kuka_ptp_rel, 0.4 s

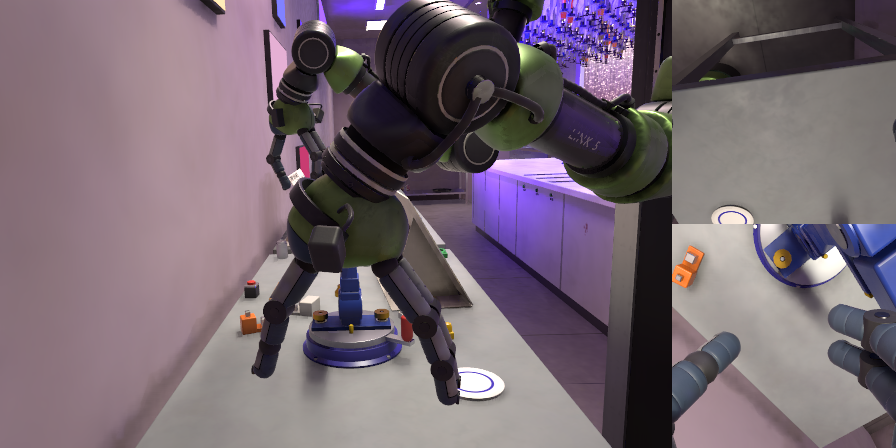R joints -5 15 113 -31 -104 -142, 535 -235 331, -9 0 -100, -66 75 6, 51, tips 0 -35 145, 12 33 147, -12 33 147. L joints 16 16 93 28 -80 136, 601 320 233, 0 0 -100, 86 -50 0, 126, tips 0 75 145, 12 -74 147, -12 -74 147. Torso joints 842. Base. Camera 697 671 415, -24 -95 -18, -97 25 -4

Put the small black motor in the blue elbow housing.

R: PTP_REL {A1 4.27, A2 -1.90, A3 -2.74, A4 -3.84, A5 1.65, A6 11.27}
R: GRIP(51.3)
L: PTP_REL {A1 0.01, A2 -0.04, A3 0.08, A4 0.01, A5 -0.03, A6 0.00}
